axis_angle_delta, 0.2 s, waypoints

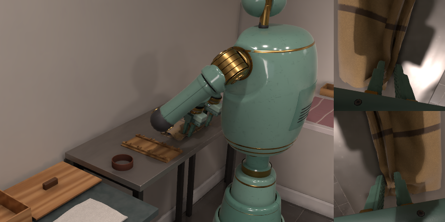R 313 -77 884, 26 0 -96, 96 -1 26, 18. L 315 64 882, 26 0 -97, -97 1 -26, 18. Base. Camera -624 1520 1728, 54 -74 -40, -80 -60 3

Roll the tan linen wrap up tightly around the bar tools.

right position: 0.0 0.0 0.0; rotation: -0.14 0.99 -0.05 0.4
left position: 0.0 0.0 -0.1; rotation: 0.21 -0.97 0.14 0.1
base: 0.0 -0.1 0.0
